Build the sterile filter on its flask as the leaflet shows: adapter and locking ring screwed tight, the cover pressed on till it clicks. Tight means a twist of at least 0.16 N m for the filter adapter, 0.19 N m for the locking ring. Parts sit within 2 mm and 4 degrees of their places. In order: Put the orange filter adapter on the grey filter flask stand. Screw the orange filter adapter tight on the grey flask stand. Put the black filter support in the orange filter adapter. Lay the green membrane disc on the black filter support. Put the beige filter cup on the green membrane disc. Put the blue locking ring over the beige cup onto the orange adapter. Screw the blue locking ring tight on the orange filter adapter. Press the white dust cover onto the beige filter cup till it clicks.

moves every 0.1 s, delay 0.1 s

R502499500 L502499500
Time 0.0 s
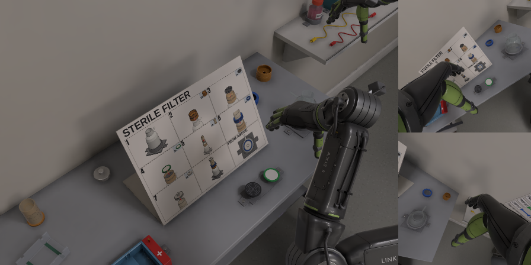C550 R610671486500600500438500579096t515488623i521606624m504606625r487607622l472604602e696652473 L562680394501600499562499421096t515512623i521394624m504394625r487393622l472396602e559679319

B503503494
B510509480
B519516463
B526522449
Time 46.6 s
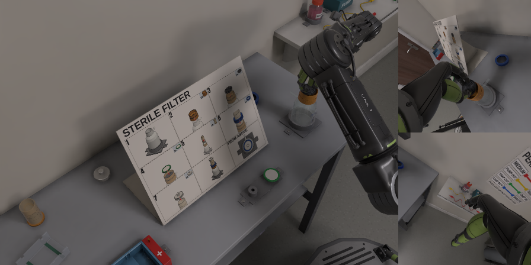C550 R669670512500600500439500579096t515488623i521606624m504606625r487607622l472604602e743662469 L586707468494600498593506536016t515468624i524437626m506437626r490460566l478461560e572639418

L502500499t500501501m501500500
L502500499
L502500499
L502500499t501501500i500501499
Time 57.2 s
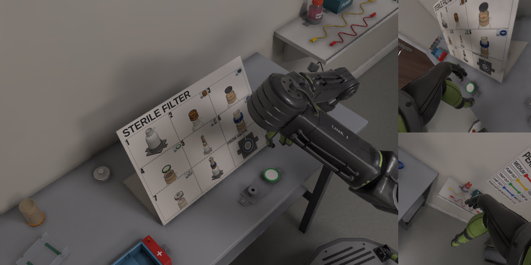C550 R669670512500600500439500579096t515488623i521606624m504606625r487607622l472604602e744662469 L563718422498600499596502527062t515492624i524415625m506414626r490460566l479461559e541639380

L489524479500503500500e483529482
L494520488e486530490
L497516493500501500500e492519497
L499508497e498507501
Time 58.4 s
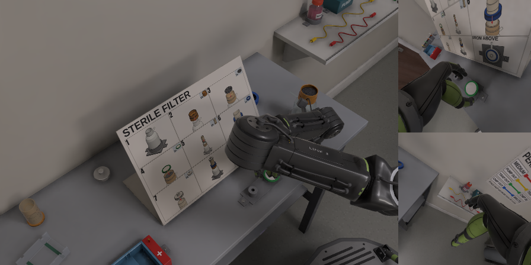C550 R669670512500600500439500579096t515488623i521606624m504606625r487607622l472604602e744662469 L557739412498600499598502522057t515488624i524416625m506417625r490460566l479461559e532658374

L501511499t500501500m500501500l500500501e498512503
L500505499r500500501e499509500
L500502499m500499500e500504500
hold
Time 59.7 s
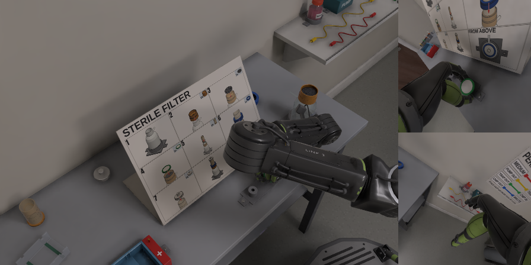C550 R669670512500600500439500579096t515488623i521606624m504606625r487607622l472604602e744662469 L557743412498600500598502522042t515483625i524425626m506426626r490460566l478461560e531663375

Lt500491499i500504499m500502499r500500497l501500497
Lm500501499
Li499504500m500503500r500500497l501500497
Lt501493499m500503499r500500497l500500497
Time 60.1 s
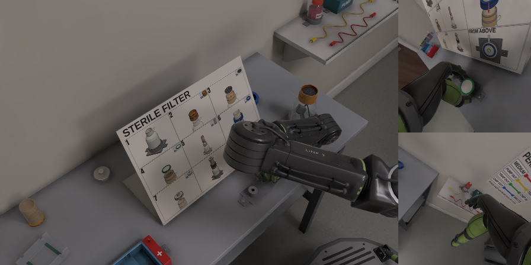C550 R669670512500600500439500579096t515488623i521606624m504606625r487607622l472604602e744662469 L557743412498600500598502522041t515482624i524425625m506426625r491460564l479461557e531663375

L501493500500501500500m500504499
L502485502500502500500r500500497l500500498
L506479509500505500500
L510474516500509500500r499499498l500499498
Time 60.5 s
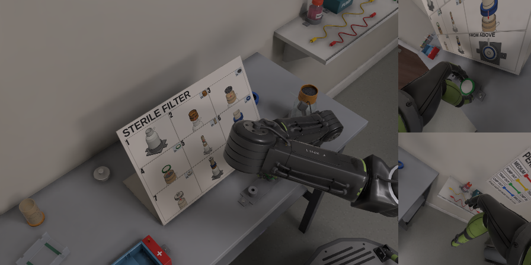C550 R669670512500600500439500579096t515488623i521606624m504606625r487607622l472604602e744662469 L557739413498600500598502520041t515482624i524425626m506427625r491460560l479461554e531662374

L513470524500513501500
L517467530500516501500
L520467534500517500500r500499499l500499499e514475519
L520468536500516500500
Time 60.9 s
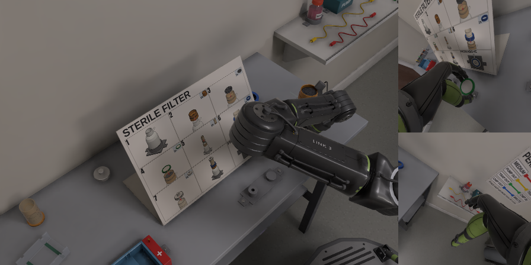C550 R669670512500600500439500579096t515488623i521606624m504606625r487607622l472604602e744662469 L564726425497600500600503498041t515482624i524425626m506427625r490459559l479460553e534654380

L521469537500516500500
L521470538500517500500
L521472538500517500500
L522474539501517499500
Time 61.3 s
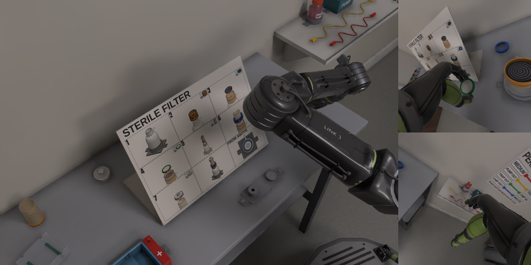C550 R669670512500600500439500579096t515488623i521606624m504606625r487607622l472604602e743662469 L573713443497600500596503473041t515482624i524425626m506427625r490458558l478459552e541645388

L522477540501517499500e517488517
L522480539501516500500
L519488534501515500500
L516496529501513500500
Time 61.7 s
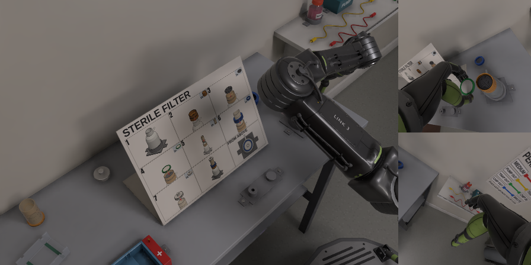C550 R669670512500600500439500579096t515488623i521606624m504606625r487607622l472604602e743662469 L583703460498600501587502450041t515482624i524425626m506427625r490458558l478459552e549640397

L510505518501509500500
L504510508501506500500
L500507502
hold
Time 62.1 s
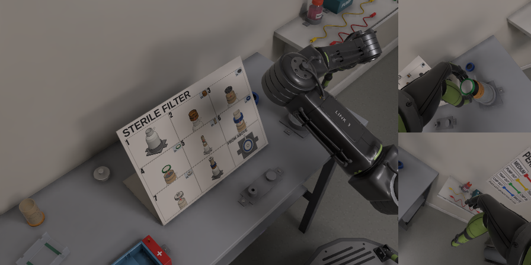C550 R669670512500600500439500579096t515488623i521606624m504606625r487607622l472604602e744662469 L587706468497600501579503439041t515482624i524425626m506427625r490458558l478459552e552642402

hold
hold
L500503498
L500507498
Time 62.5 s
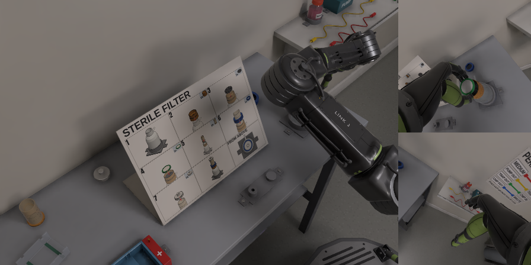C550 R669670512500600500439500579096t515488623i521606624m504606625r487607622l472604602e744662469 L587706468498600502579503439041t515482624i524425626m506427625r490458558l478459552e551642402

L500507498
L500505499
hold
hold
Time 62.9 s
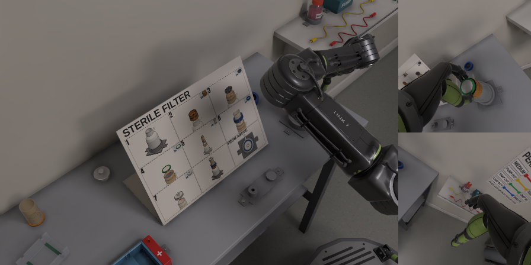C550 R669670512500600500439500579096t515488623i521606624m504606625r487607622l472604602e744662469 L587709468497600502579503439041t515482624i524426626m506427625r490458558l478459552e551643403

hold
hold
Lt501494499i500503499m500502500
Lt500498500i500501500m500501500
Lt500501500i500499500m500499500
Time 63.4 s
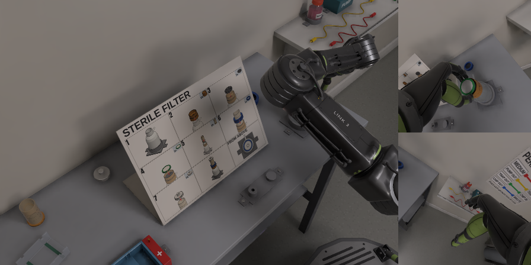C550 R669670512500600500439500579096t515488623i521606624m504606625r487607622l472604602e744662469 L587709468497600502579503439041t515483624i524425625m506427625r490458558l478459552e551644403

Lt500503500i500497500m500497500
Lt500505500i500495500m500494500
L499500499t500509500i500491500m500488500r500500502l500501503
Lt500506500i500493500m500491500
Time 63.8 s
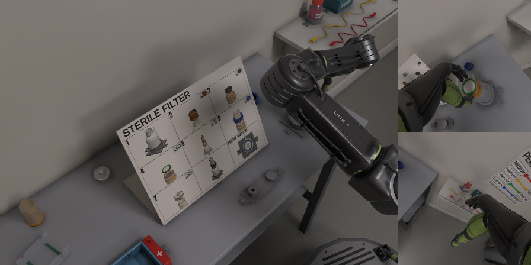C550 R669670512500600500439500579096t515488623i521606624m504606625r487607622l472604602e744662469 L587709468498600502579503439050t515487625i524421626m506422625r490458558l478459552e551644403

Lt500502500r500501506
Ll500500502
Lm500500501r500501505
Lr500500502l500500502
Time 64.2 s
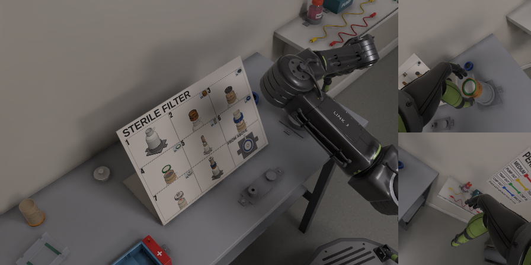C550 R669670512500600500439500579096t515488623i521606624m504606625r487607622l472604602e744662469 L587710468498600502579503439060t515491625i524416626m506415625r490460564l478460556e551644403

Lm500501500r500500501
Lr500500501l501500502
L500498499
L500491499
L500484498l500501501e502491496
L500481498e502490495
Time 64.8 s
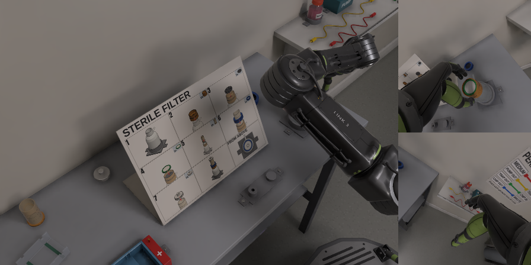C550 R669670512500600500439500579096t515488623i521606624m504606625r487607622l472604602e744662469 L587708468498600502579503439060t515491625i524416626m506416625r490460566l479460558e551643402

L500481499e501492496
L499488499e501496498
hold
hold
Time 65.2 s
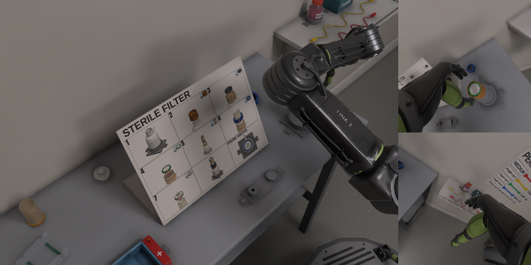C550 R669670512500600500439500579096t515488623i521606624m504606625r487607622l472604602e744662469 L587701468498600502579503439060t515491625i524416626m506416625r490460566l478461559e552639401

hold
hold
B498506495
B494517486
B491530476
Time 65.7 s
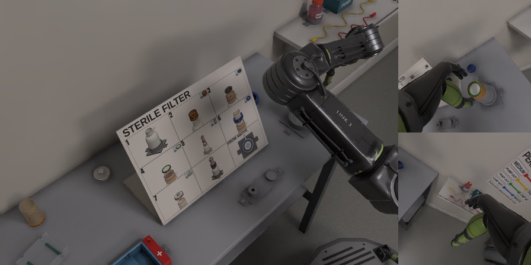C550 R669671511500600500440500580096t515488623i521606624m504606625r487607622l472604602e743662468 L587701468497600502579503439060t515491625i524416626m506416625r490460566l478461559e551640400

L496499495500500499500 B488540468
L496499496 B485549462
B483555457
B482559453
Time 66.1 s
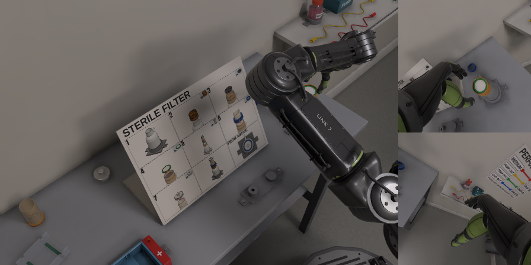C550 R668670498500600500447500585096t515488623i521606624m504606625r487607622l472604602e738662449 L582701463498600501573502432060t515491625i524416626m506416625r490460566l478461559e540640399

B482560452
B483558454
B485553458
B486547462
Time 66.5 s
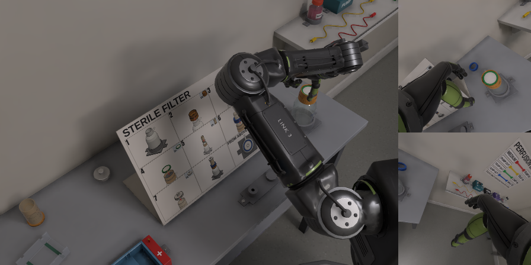C550 R665670479500600500460500592096t515488623i521606624m504606625r487607622l472604602e728662420 L575701456498600502563502422060t515491625i524416626m506416625r490460566l478461559e525640400

B489537470
B492526479
B495514488
hold
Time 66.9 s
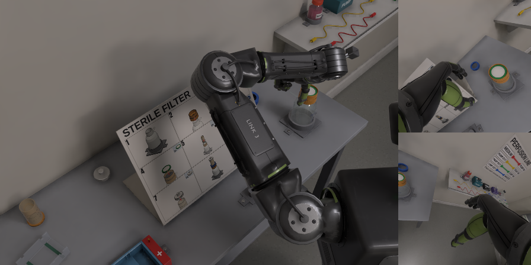C550 R661670468500600500469500595096t515488623i521606624m504606625r487607622l472604602e718662403 L569701453499600502555502416060t515491625i524416626m506416625r490460566l478461559e515640402

hold
hold
hold
hold
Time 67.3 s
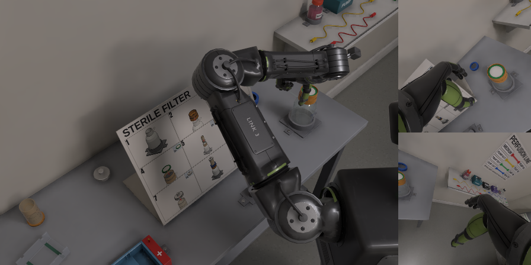C550 R663671467500600500470500595096t515488623i521606624m504606625r487607622l472604602e718662402 L571701454498600502554502416060t515491625i524416626m506416625r490460566l478461559e514640402

hold
hold
hold
L499490499
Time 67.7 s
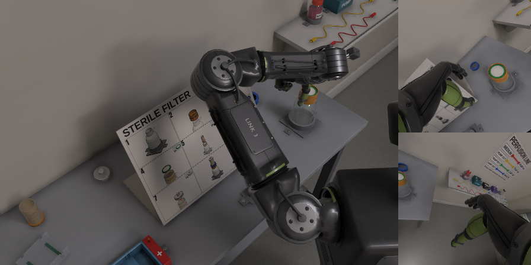C550 R662670467500600500470500595096t515488623i521606624m504606625r487607622l472604602e718662402 L570701453499600502554502416060t515491625i524416626m506416625r490460566l478461559e514640402

L497480498
L493472495500499500500
L487467493
L479464491500498500500
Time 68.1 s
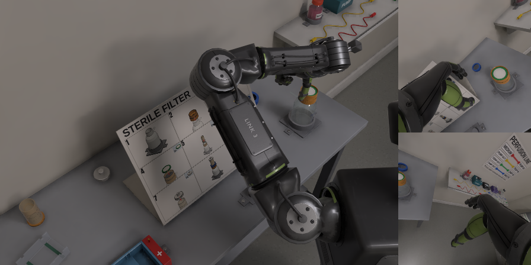C550 R662670467500600500470500595096t515488623i521606624m504606625r487607622l472604602e718662401 L569694453499600502555502416060t515491625i524416626m506416625r490460566l478461559e513637400

L471463488e480490476
L465466484500498500500e476493472
L460471482500497500500e473499471
L457477481500497500500e472505471
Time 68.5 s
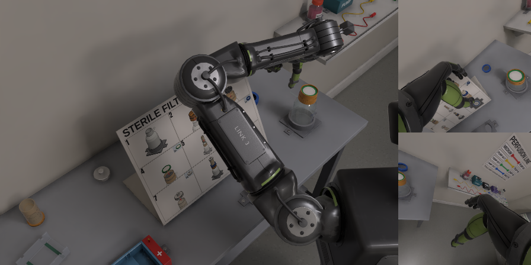C550 R662670467500600500470500595096t515488623i521606624m504606625r487607622l472604602e718662401 L557678448499600502557502418060t515491625i524416626m506416625r490460566l478461559e504633389

L455480481500496500500e472509470
L454484480499496500500e473512470
L454487480499496500500t500499500m500501500e474515470
L453490480500496500500t500499500m500499500e476518471
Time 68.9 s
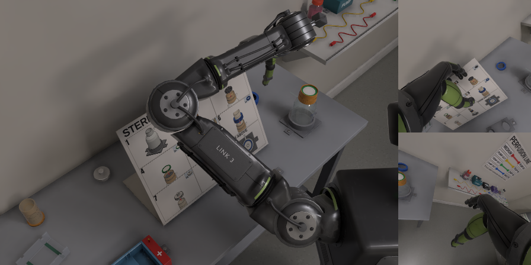C550 R662670467500600500470500595096t515488623i521606624m504606625r487607622l472604602e718662402 L537670440499600502561502421060t515491625i524416626m506416625r490460566l478461559e491637376

L453492479500496501500t500500499m500499500e478521472
L453494479500496501500t500501500m500499500e480523472
L453495480500496500500t500501500e482525473
L452497479500496500500e485526474
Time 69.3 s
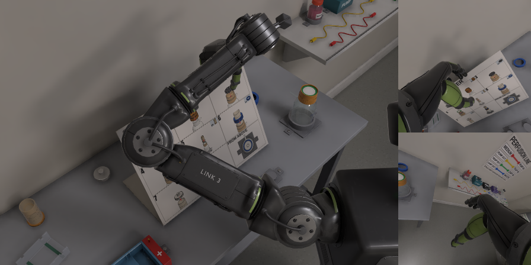C550 R662670467500600500470500595096t515488623i521606624m504606625r487607622l472604602e718662402 L516666431499600502566502425060t515490624i524416626m506415625r490460566l478461559e481646363

L453498479500496501500m500501500
L453500479500496501500
L453501479499496500500t500498500
L453503479499496500500t500499500i500501500
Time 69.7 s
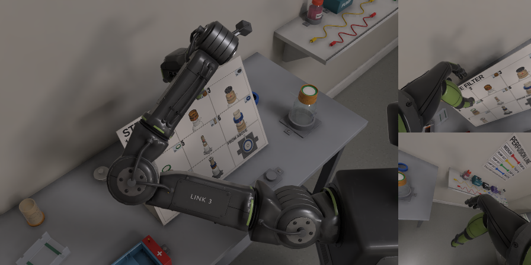C550 R661670467500600500470500595096t515488623i521606624m504606625r487607622l472604602e718662402 L495666422499600502570502429060t515491624i524416626m506416625r490460566l478461559e475659351

L454503480500496501500
L454505480500496501500
L454506480500496500500
L454507480500496500500
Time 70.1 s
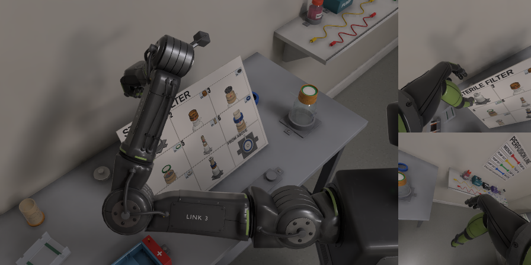C550 R661670467500600500470500595096t515488623i521606624m504606625r487607622l472604602e718662402 L473668413500600501574501433059t515490624i524416626m506416625r490460566l478461559e472671344

L454509480500496501500
L454510480500496501500
L455511480500495501500
L455513481500495501500
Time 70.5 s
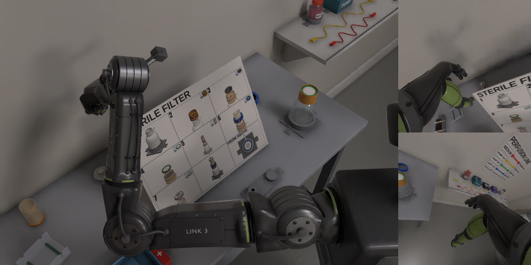C550 R661670467500600500470500595096t515488623i521606624m504606625r487607622l472604602e718662402 L452673404500600501578500438059t515490624i524416626m506416625r490460566l478461559e472680338

L456514481500496501500
L456516481500496500500
L457517481500496500500
L457519482500496501500
